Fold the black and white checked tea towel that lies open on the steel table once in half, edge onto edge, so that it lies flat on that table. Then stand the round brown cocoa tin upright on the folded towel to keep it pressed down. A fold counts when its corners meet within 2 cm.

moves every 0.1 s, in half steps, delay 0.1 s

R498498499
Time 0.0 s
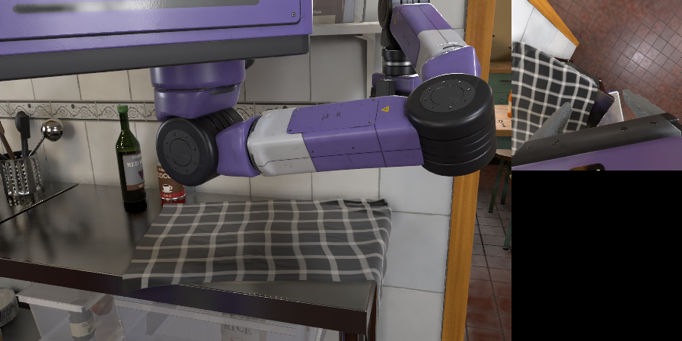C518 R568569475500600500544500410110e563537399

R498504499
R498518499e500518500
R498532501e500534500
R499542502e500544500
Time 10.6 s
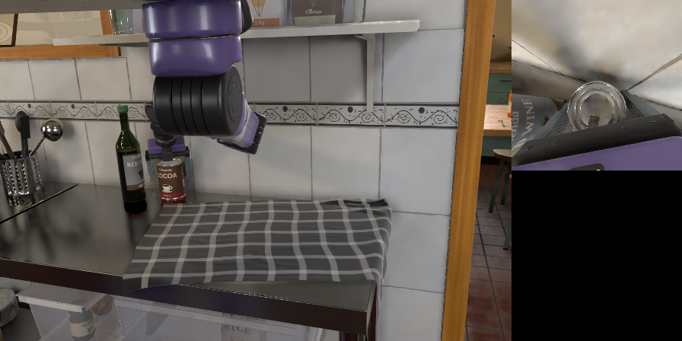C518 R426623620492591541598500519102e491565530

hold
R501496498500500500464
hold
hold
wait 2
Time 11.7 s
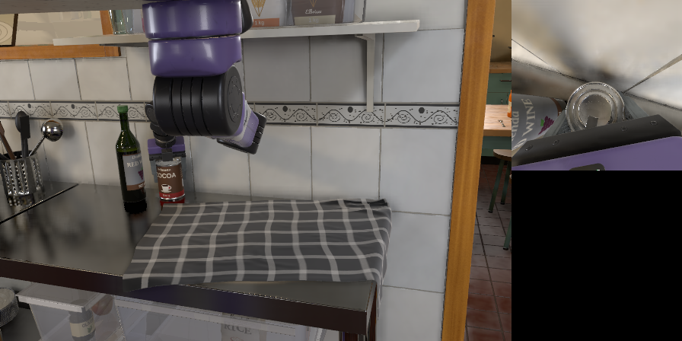C518 R426623620492591541598500519079e490565530

R498456470e518498496
R495462451
R491474440
R493484450
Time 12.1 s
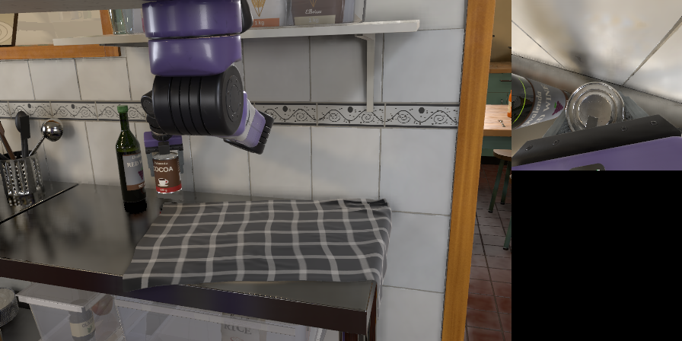C518 R425615612492590542598499519079e495565530

R496490468
R500492484
R500494494
hold
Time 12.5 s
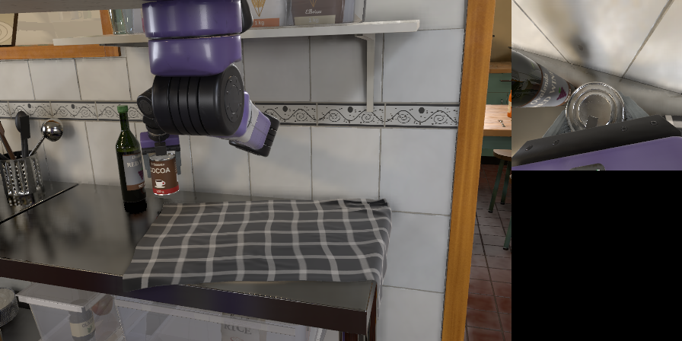C518 R425614606492591542598500519079e498566528

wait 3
R501492496
R499490496
hold
hold
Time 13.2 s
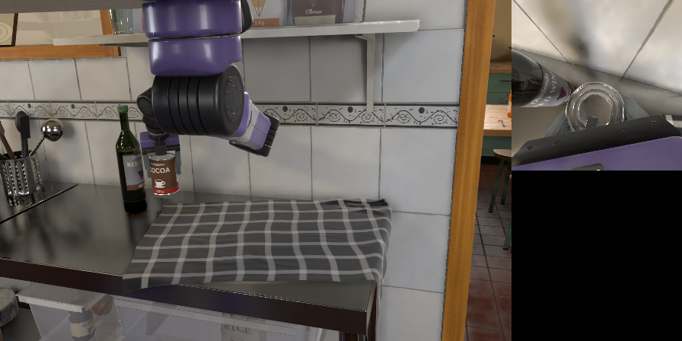C518 R424614606492591542598500519079e498566529

hold
R492494483
R480494468
R463494444e489518495
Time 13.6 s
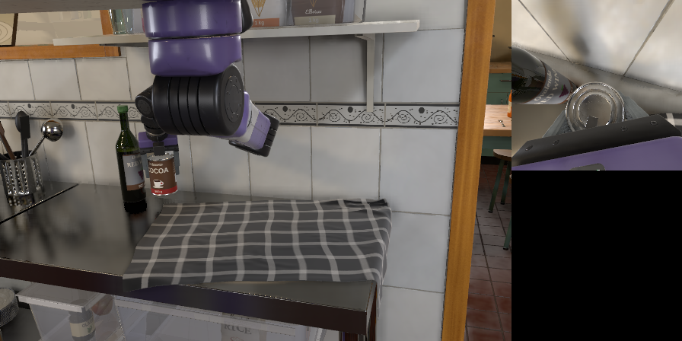C518 R423614604492591542598500519079e498566528

R447494428
R432496428
R420498435e449508505
R410500443500500500500e434506505
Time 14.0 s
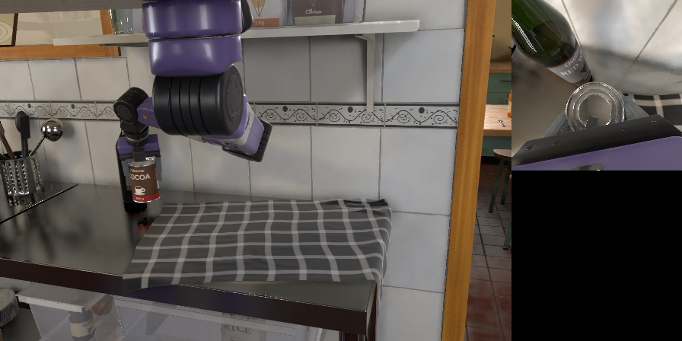C518 R412614592492590542598500519079e494569528

R405500452e426500507
R406498458e422494506
R403498459e418492503
R410502465e422492498
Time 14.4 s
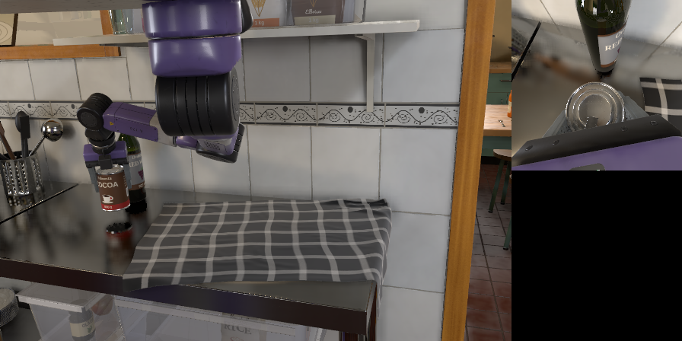C518 R389615580493591542598499519079e477570529

R421506470
R451516481
R480524490
R497522495
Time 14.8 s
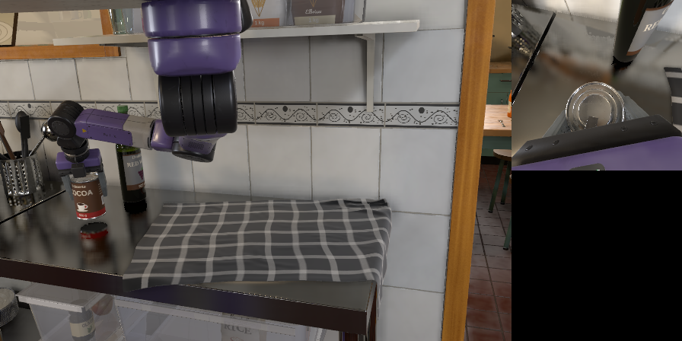C518 R375619575493591542598499519079e463568528

R499518496500500500528
R501508498
hold
hold
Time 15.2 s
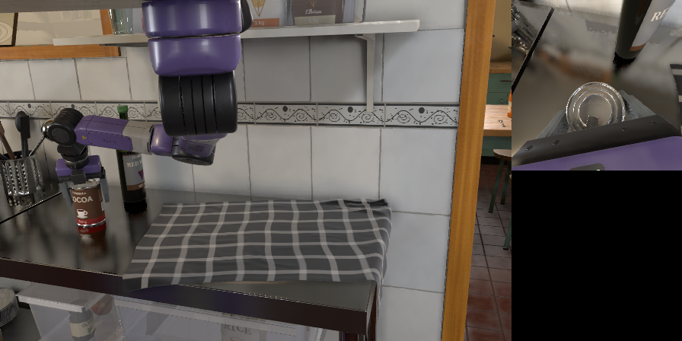C518 R374623575492590542598499519102e462570527

hold
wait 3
R502500499
hold
hold
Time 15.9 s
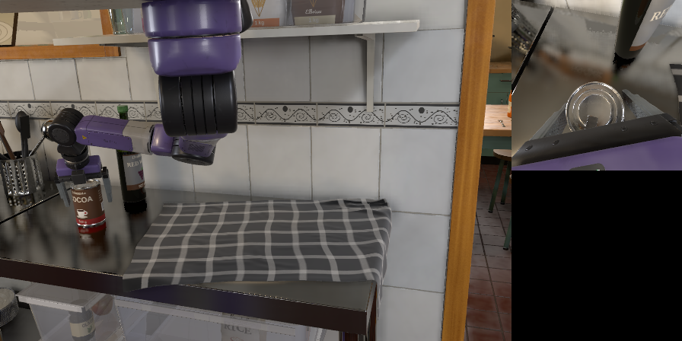C518 R375623575493591542598499519107e462570527

hold
R502482492
R505462483
R505436472
R508420461500500500490e511458520
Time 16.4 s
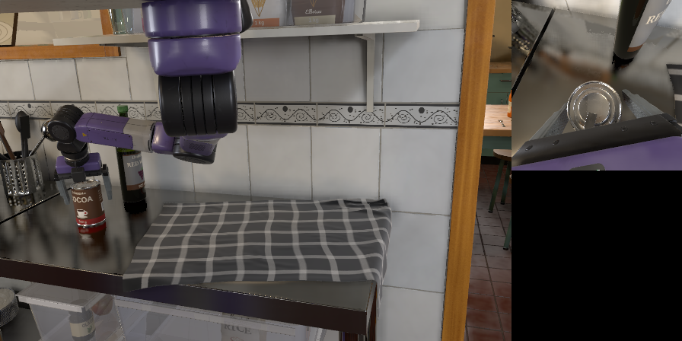C518 R375619573492590542598499519107e463569528

R523428444496502501500e523450523
R538450427490506499475e535442524
R551482418486508498500e546444521
R561510413484510498485e552458514
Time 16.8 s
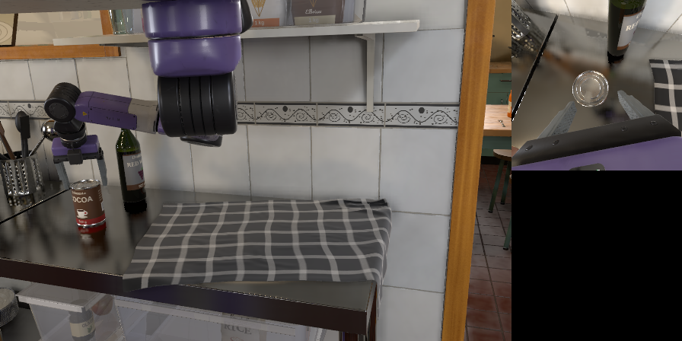C518 R380605561493592540599501517082e469559533

R566522410482510499500e554470508
R566526410482510499484e551484503
R566526410482512497500e547486502
R564524409480512497485e548492500
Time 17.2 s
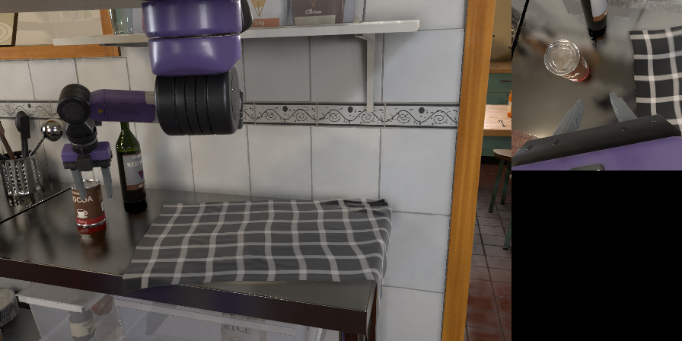C518 R394609543495595529599502510051e481552535

R564522409480510499500e545510494
R564524409482510499484e546512492
R564524409482510497500e546512492
R564524409480510497488e545526485
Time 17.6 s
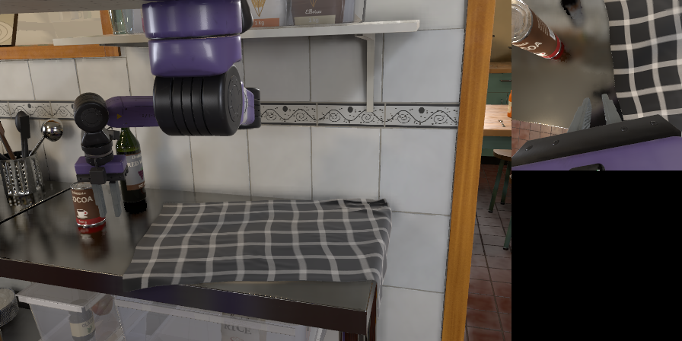C518 R408615523498599517600502502020e491553534

R563522411482512499500e547538480
R557520418484510500495e545536479
R544516437488506499500e531524484
R527508460492506498500e518500495
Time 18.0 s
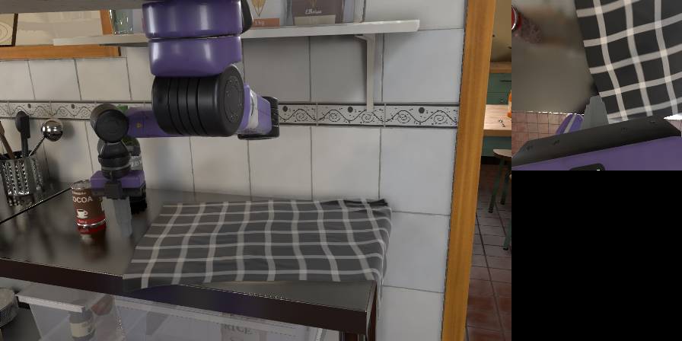C518 R421620505499600505600501494000e502559530

R514504479494504498500e506490500
hold
hold
hold
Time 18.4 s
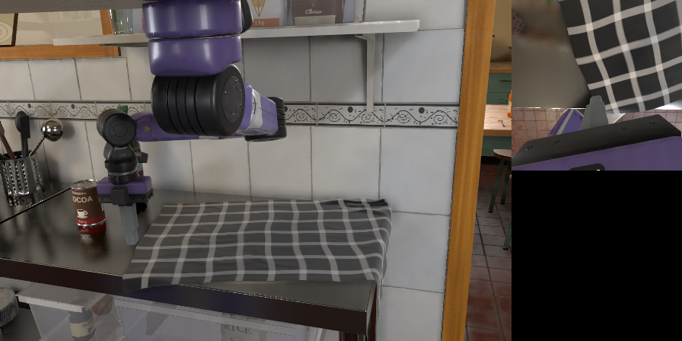C518 R425621499500600501600500491000e504559529

hold
hold
R499498498
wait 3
R502512494
R505526491
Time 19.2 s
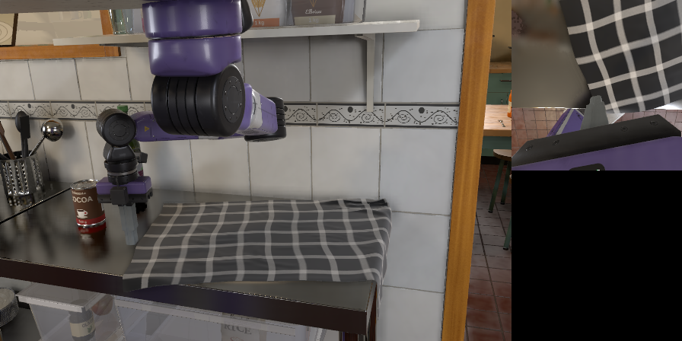C518 R425622499500600500600500491000e504559529

R507538489
R507544489
R506540493
R501530496
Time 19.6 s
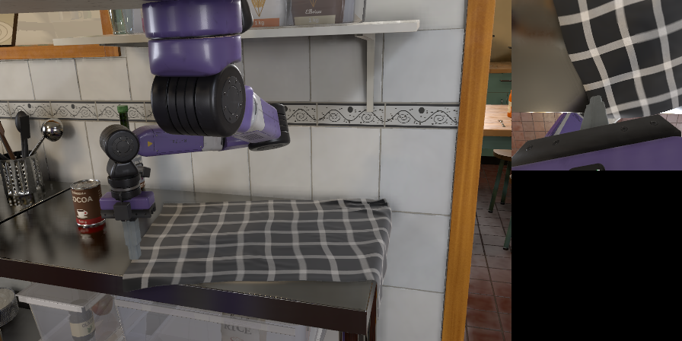C518 R426631497500600500600500491000e505563527

R496522501
R489516510500502500500
R473508522500506500500
R456500534500508500500
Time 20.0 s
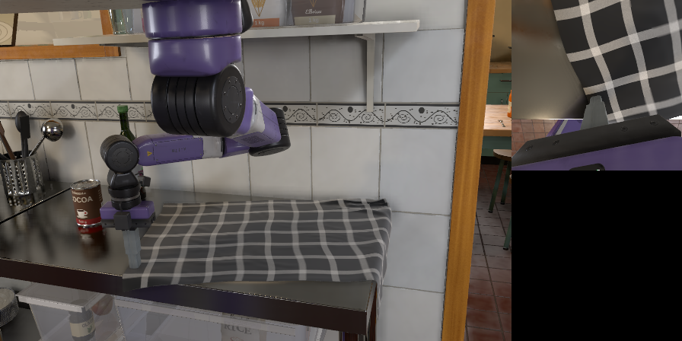C518 R425636498500600500600500490000e505566526

R448500540500510500500e461508508
R449500542502512501500
R449500542502512501500
R447500542502510501500
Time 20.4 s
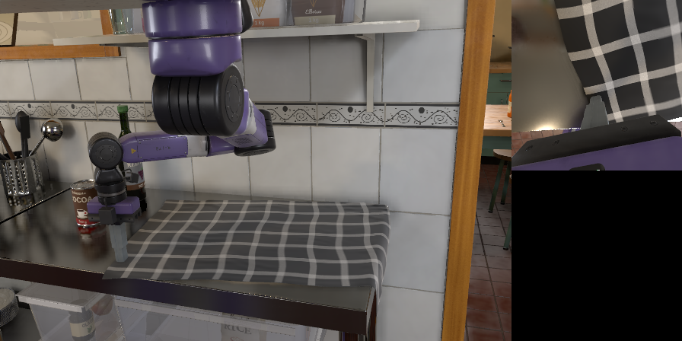C518 R414636508501600500598499482000e497567528

R447500542500510500500
R450500540500510500500
R460500535501508502500
R471500523501506502500
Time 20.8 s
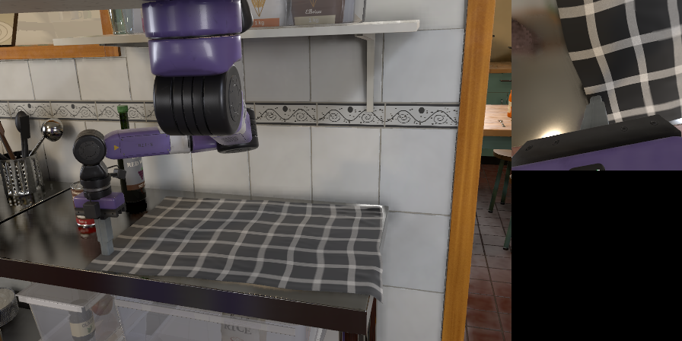C518 R403636517501600500597499475000e487565531

R484500512
hold
hold
hold
R491500504500502500500
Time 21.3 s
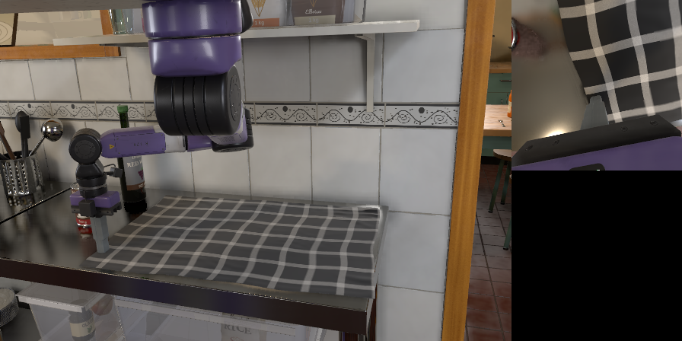C518 R400636520500600500596500473000e484565531

R478500513500504500500
R468500520500506500500e469504500
R465498524500506500500
R472486519500504500500
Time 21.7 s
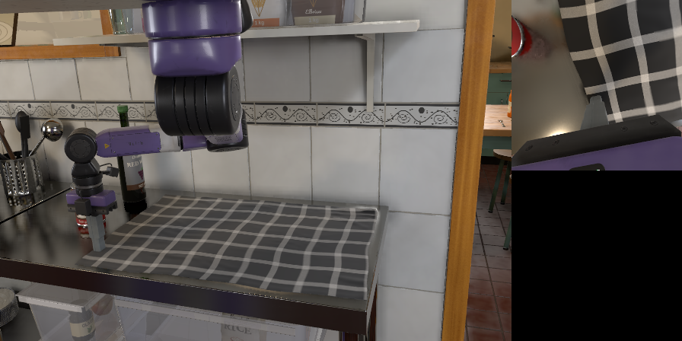C518 R396636523500600500595500470000e480565531

R481470509502504501514
R484456491502502501508
R483452471500500500518
R476460452
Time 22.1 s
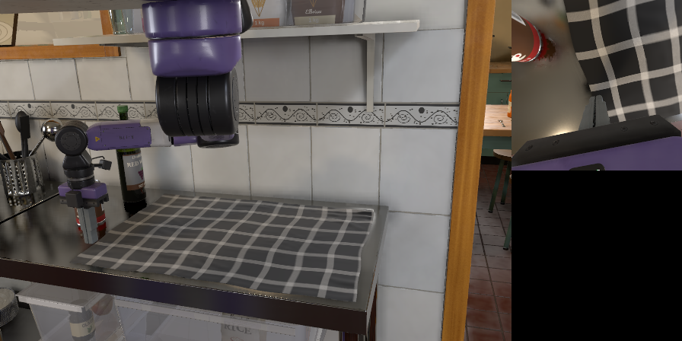C518 R391630525500600500595500467013e475562532

R471468438500500500516
R477478448
R486486467
R493492486
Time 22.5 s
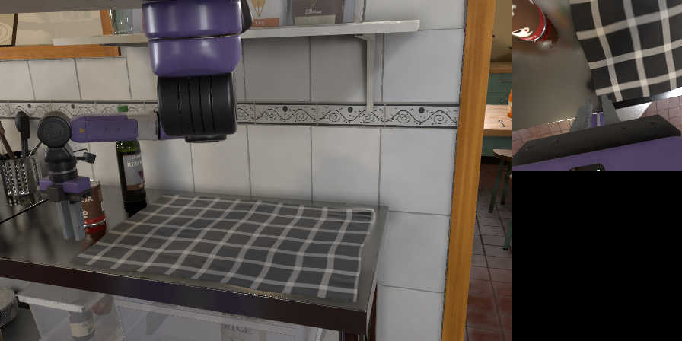C518 R385624514500600501595500467022e468559533

R498496493e497508497
hold
hold
R502510494501498498500
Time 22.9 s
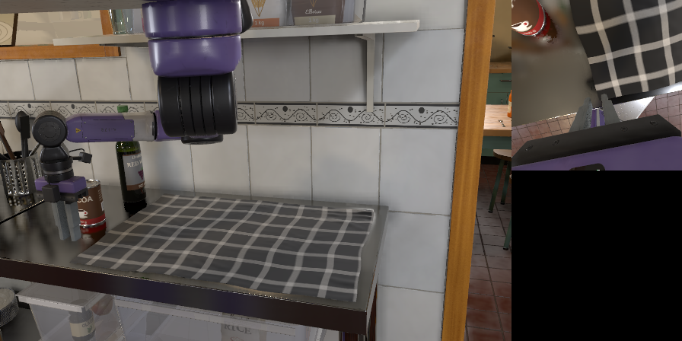C518 R384623512500600500595500467022e466560532

R501524490
R502538486499496496500
R503544482498496493500
R502538484
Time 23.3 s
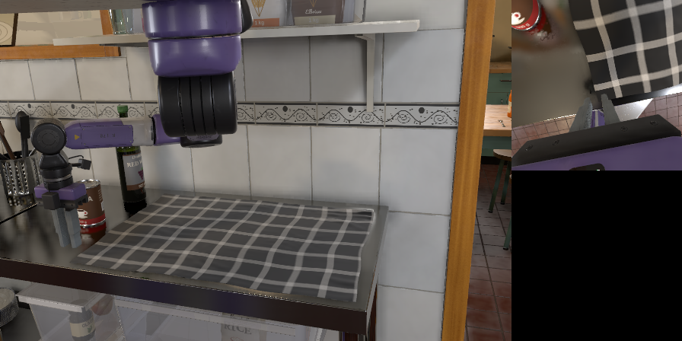C518 R384627511502600500595498469022e465562531

R500526492500498500500
R501520496
R501514498500500500493
R502506501
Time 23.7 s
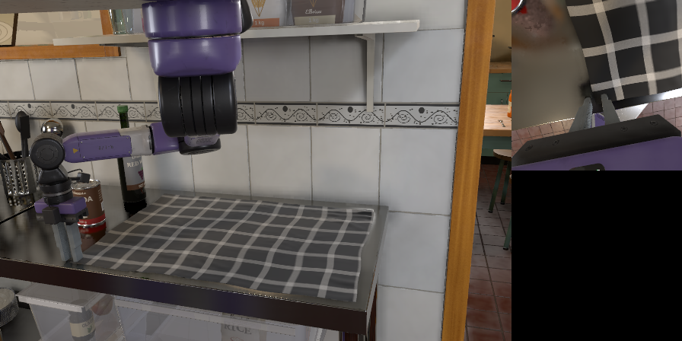C518 R385636509504600499596496471022e464565530

R502504501500500500487
hold
R501504496
R501504498
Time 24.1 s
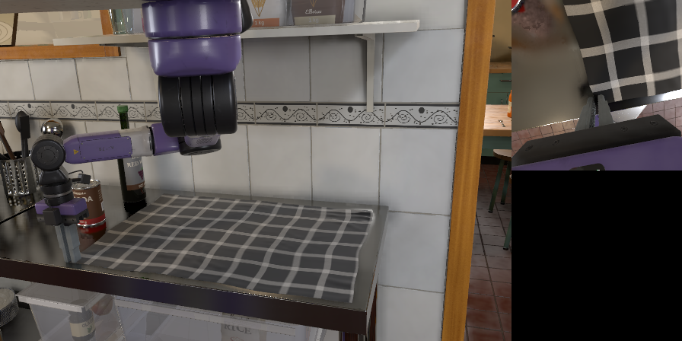C518 R385636509504600499595495471009e464565530

R501504498500500500495
R502504499500500500495
R503506497
hold
